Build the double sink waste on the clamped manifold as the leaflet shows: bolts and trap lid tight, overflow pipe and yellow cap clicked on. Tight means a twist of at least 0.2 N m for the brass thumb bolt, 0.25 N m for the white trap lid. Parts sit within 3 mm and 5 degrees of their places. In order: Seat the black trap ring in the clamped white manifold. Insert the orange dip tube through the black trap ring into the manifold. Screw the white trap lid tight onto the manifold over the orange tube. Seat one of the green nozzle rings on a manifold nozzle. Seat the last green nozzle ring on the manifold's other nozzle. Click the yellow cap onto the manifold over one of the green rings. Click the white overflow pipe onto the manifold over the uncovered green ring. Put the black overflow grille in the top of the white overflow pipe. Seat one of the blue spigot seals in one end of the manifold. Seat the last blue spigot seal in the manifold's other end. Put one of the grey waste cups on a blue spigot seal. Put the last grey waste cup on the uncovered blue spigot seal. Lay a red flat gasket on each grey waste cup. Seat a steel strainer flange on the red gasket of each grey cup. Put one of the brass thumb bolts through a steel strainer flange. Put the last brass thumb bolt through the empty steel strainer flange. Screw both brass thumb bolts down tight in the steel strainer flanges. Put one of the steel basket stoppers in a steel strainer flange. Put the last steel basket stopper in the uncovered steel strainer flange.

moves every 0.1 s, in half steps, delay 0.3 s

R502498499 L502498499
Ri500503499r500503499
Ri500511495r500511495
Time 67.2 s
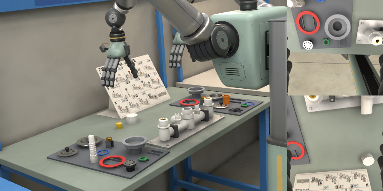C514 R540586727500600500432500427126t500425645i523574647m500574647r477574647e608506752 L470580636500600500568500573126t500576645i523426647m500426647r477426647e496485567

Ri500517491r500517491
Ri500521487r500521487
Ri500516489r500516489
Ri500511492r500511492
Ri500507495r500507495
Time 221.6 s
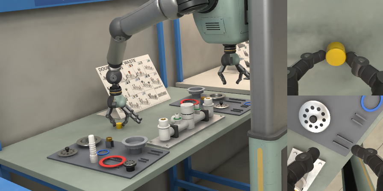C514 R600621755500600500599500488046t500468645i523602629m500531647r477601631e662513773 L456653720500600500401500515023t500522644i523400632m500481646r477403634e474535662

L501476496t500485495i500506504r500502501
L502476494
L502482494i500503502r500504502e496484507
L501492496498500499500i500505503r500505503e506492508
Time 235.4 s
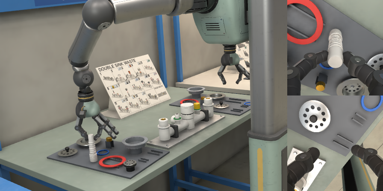C514 R600621755500600500599500488046t500468645i523602629m500531647r477601631e662513773 L436630619500600500401500516016t500518645i523406636m500484646r477405635e464513565

L500488500r500503502
Li500502501r500504502
Li500502501r500503502
Li500503501r500502501
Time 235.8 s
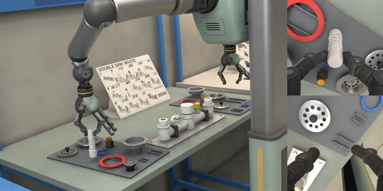C514 R600621755500600500599500488046t500468645i523602629m500531647r477601631e662513773 L436625619500600501401500516016t500518645i523412641m500484646r477411640e465512564

L505492506r500503501
L508480517i500503502r500501501
L516472538500498500500i500505502r500502501
L527468562
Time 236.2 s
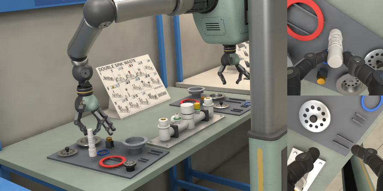C514 R600621755500600500599500488046t500468645i523602629m500531647r477601631e662513773 L436625619500600500401500516016t500518645i523416643m500484646r477415642e464512564

L540464577i500502501r500499499
L551464582i500501500r500500499
L561466583r500501500e472490559
L567470576r500503501e474488561
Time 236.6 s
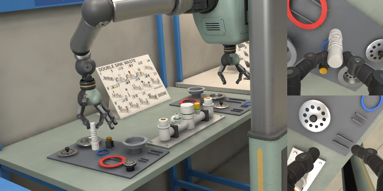C514 R600621754500600500599500488046t500468645i523602629m500531647r477601631e662513773 L440619629500600500401500515016t500518645i523422645m500484646r477418644e461511570

L569474569r500505502e474490565
L572476567e476492568
L577478565500498500500
L579480559
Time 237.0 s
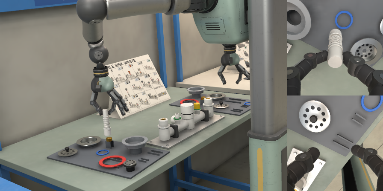C514 R600621755500600500599500488046t500468645i523602629m500531647r477601631e662513773 L454613647500600500401500515016t500518645i523422645m500484646r477418643e456508582

L582480556
Re499500502 L585478550e490488583
L587480543e495472593
L591482537e499472594
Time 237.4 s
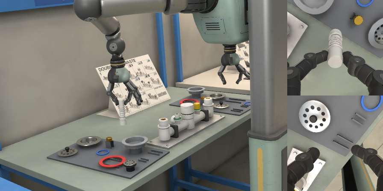C514 R600621755500600500599500488046t500468645i523602629m500531647r477601631e662513773 L473607663499600500401499514016t500518645i523422645m500484646r477422645e452508599

L593484532501498498500
L598486527e511484595
L599488519e520476602
L600490513e527484604
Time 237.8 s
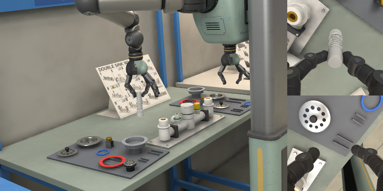C514 R600621755500600500599500488046t500468645i523602629m500531647r477601631e662513773 L490604671499600500401499514016t500518645i523422645m500484646r477422645e452503619

L598494506
L591498502
L570506498e537492578
L540520497e532492555
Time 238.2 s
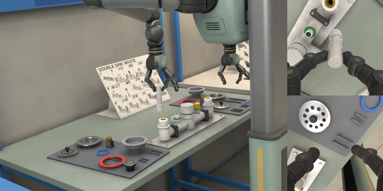C514 R600621755500600500599500488046t500468645i523602629m500531647r477601631e662513772 L512602675500600500401500513016t500518645i523422645m500484646r477422645e457500642

L513520498e511504520
L503510497
hold
hold
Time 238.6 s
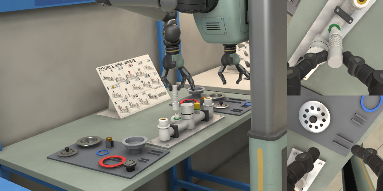C514 R600621755500600500599500488046t500468645i523602629m500531647r477601631e662513773 L524605676499600500401499513016t500518645i523422645m500484646r477422645e463500654

hold
hold
L501502498
L497506495
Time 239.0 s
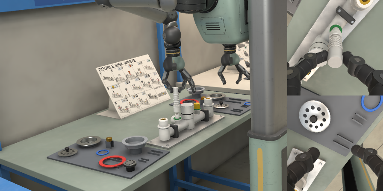C514 R600621755500600500599500488046t500468645i523602629m500531647r477601631e662513773 L524605676500600500401500513016t500518645i523422645m500484646r477422645e463500654

L497510495
L499510498
hold
hold
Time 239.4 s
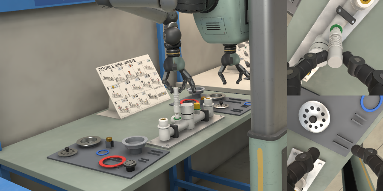C514 R600621755500600500599500488046t500468645i523602629m500531647r477601631e662513773 L524606676500600500401500513016t500518645i523422645m500484646r477422645e463502653

hold
hold
hold
L498500493
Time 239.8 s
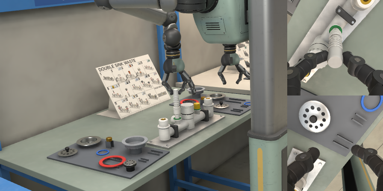C514 R600621755500600500599500488046t500468645i523602629m500531647r477601631e662513773 L524607676500600500401500513016t500518645i523422645m500484646r477422645e463502654

hold
hold
hold
L502498499
L502500499
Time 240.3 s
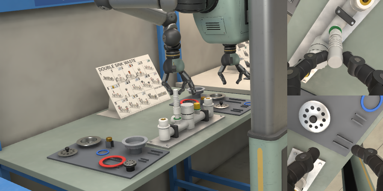C514 R600621755500600500599500488046t500468645i523602629m500531647r477601631e662513773 L524608675500600500401500513016t500518645i523422645m500484646r477422645e463502653

L502506499
L502512499
L501516496
L499518496
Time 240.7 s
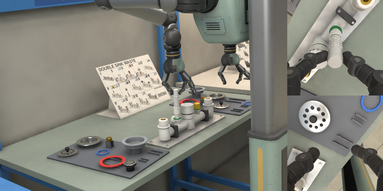C514 R600621755500600500599500488046t500468645i523602629m500531647r477601631e662513773 L524608676500600500401500513016t500518645i523422645m500484646r477422645e463503654

L497516495
L497516495
L499514496
L501512496
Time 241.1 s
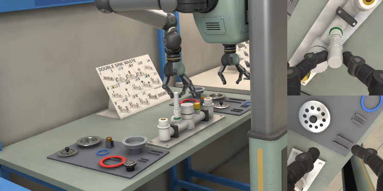C514 R600621755500600500599500488046t500468645i523602629m500531647r477601631e662513773 L524612676500600500401500513016t500518645i523422645m500484646r477422645e463506654

hold
L501510496
hold
hold
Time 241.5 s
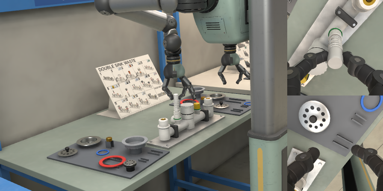C514 R600621755500600500599500488046t500468645i523602629m500531647r477601631e662513773 L524613676500600500401500513015t500517644i523422645m500484645r477422645e463507654

hold
L501504496t500489496m500517494
L501500496t500491497m500514495
L501496498t500493498m500511497
L501492498t500494498m500509497
L501490496t500495498m500508497
L501488498i500498499m500507497r500498499
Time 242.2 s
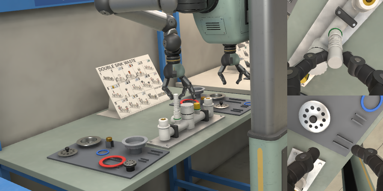C514 R600621755500600500599500488046t500468645i523602629m500531647r477601631e662513773 L524613676500600500401500513016t500518645i523422645m500484646r477422645e463507654

Li500496498m500506498r500496498
Lt500496498i500494498r500494498
Lt500496499i500494497m500506498r500494497
Li500495497r500495497
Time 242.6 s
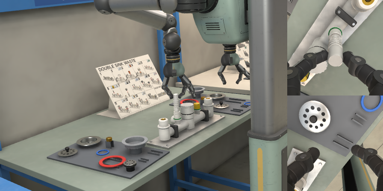C514 R600621755500600500599500488046t500468645i523602629m500531647r477601631e662513772 L524612676500600500401500513018t500519645i523421644m500483646r477421644e463506654

Lt500497499i500497498m500504499r500498498
L501496496t500499500i500500501m500501500r500500501
L501494496t500501500i500502502m500499500r500502502
L503494497i500503502
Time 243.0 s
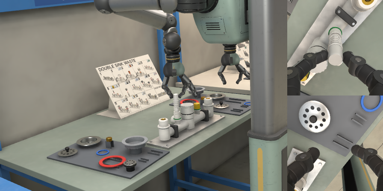C514 R600621755500600500599500488046t500468645i523602629m500531647r477601631e662513773 L524611676500600500401500513018t500519645i523414641m500483646r477415641e463506654

hold
L501496498t500501500m500499500
L501494498t500503499m500496500
L501484496t500507499i500494496m500493500r500494496
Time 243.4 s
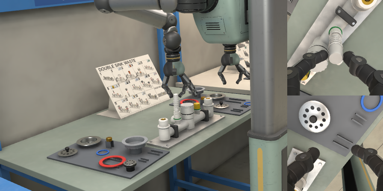C514 R600621755500600500599500488046t500468645i523602629m500531647r477601631e662513773 L524611676500600500401500513021t500521645i523416643m500482647r477416643e463505654

L499474496t500508500i500488493m500492500r500490493
L499466496t500506500i500487491r500488492e501466496
L499466496t500503500i500488491r500488491
L499478498i500492493r500491493
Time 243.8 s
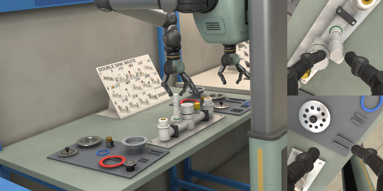C514 R600621755500600500599500488046t500468645i523602629m500531647r477601631e662513773 L524607676500600500401500513032t500526645i523411640m500476647r477412640e463503653

Li500494495r500494495
L501498498r500496497
hold
hold
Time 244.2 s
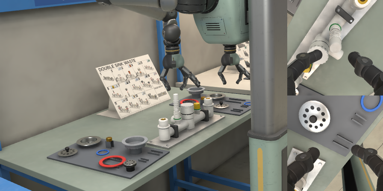C514 R600621755500600500599500488046t500468645i523602629m500531647r477601631e662513772 L524603676500600500401500513037t500529645i523400631m500473647r477400631e463498652

L501486496
L501474498
L501480498
hold
hold
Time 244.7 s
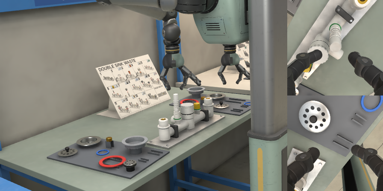C514 R600621755500600500599500488046t500468645i523602629m500531647r477601631e662513772 L524601676500600500401500513038t500529645i523398629m500473647r477397629e463496652

hold
hold
B499501500
B492505500
B481513501
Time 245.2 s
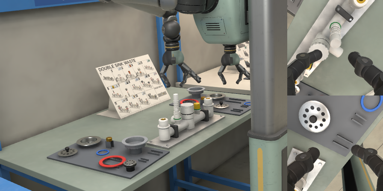C514 R600621755500600500599500488046t500468645i523602629m500531647r477601631e662513772 L524599676500600500401500513038t500529645i523398629m500473647r477397629e463495652

B472519502
B471519502
B479513501
hold
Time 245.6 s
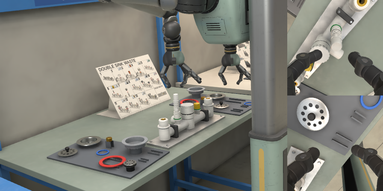C514 R601621750500600500599500488046t500468645i523602629m500531647r477601631e664513764 L525599671500600500401500513038t500529645i523398629m500473647r477397629e465495643

hold
hold
hold
hold
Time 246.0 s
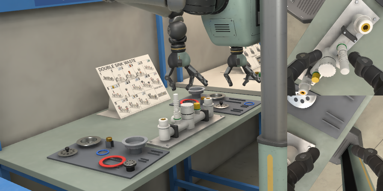C514 R604620738499600501599501488046t500468645i523602629m500531647r477601631e665513758 L528599658500600501401500513038t500529645i523398629m500473647r477397629e467495637

hold
hold
hold
hold
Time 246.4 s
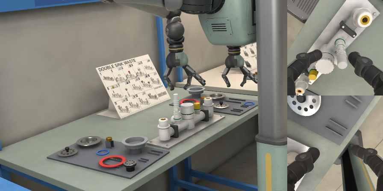C514 R603621742500600500599500489046t500468645i523602629m500531647r477601631e666513759 L527599663500600500401500513038t500529645i523398629m500473647r477397629e467495637

hold
Rt500498500m500501500
R502496494t500490503m500509502
Rt500475504m500524503
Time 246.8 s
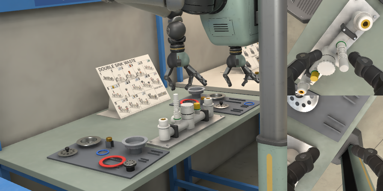C514 R603621741500600500599500488046t500468645i523602629m500531647r477601631e665513759 L528599662500600500401500513038t500529645i523398629m500473647r477397629e467495637

Rt500464501m500532501
Rt500467498m500533497
hold
Rt500487496
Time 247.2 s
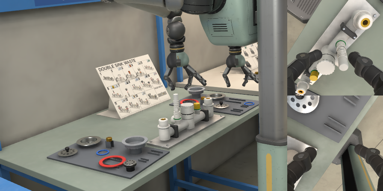C514 R603621740500600500599500489075t500454649i523602629m500547650r477601631e666513759 L528599661500600500401500513038t500529645i523398629m500473647r477397629e467495637

Rt500493497
hold
R502502499t500501499m500497500r500502498 L492500493t500503500m500497500
R510508507t500505500m500493500 L472506490t500506500m500494500
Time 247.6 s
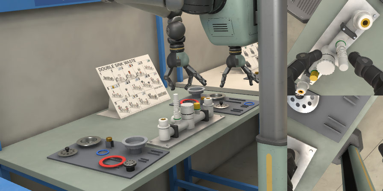C514 R603621741500600500599500488126t500427646i523602629m500573647r477601631e666513759 L528599662500600500401500513038t500529645i523398629m500473647r477397629e467495637

R520514518t500509500m500491500 L448516485t500509500m500491500
R527520529t500510500m500490500 L424524473t500510500m500490500
R531524536t500510500m500490500 L413528464
R536530542t500509500m500489500 L413526457
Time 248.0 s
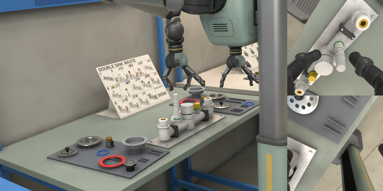C514 R605622742500600500599500489122t500429645i523602629m500568647r477600632e668513757 L523600661500600500401500513044t500532645i523398629m500470647r477397629e463496630

R539534545500502500500t500507500m500489500 L415526450e479508394
R541534545t500506500m500489500 L420526447
R540538547t500506500m500489498 L422530439500502500500
R539540545t500507499m500488493 L429538429e502542380
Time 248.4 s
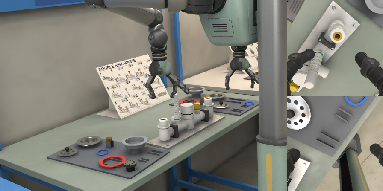C514 R612629751500600500599500488098t500440645i523602629m500555647r477600632e673513754 L505606653500600500401500513060t500540645i523398629m500461647r477397629e456500607

R534540541t500508499m500489489 L432544419e511550372
R530536534t500509499m500495493e492502506 L438544413e524548376
R525532522t500509496m500497494 L445540413
R517530513t500509493 L456540408e541528395
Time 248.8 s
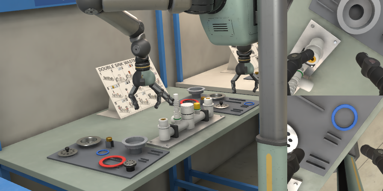C514 R621638762500600500599500488075t500447645i523602629m500540643r477600632e674514753 L488614639501600500401501514061t500540645i523398629m500461647r477397629e457507579

R508522507t500509490 L463538406499500502500e547524399
R504510501t500506493 L468542403e548514414
Rt500504494 L475544403e549506419
Rt500501501m500496499r500502498 L484542408e552510432
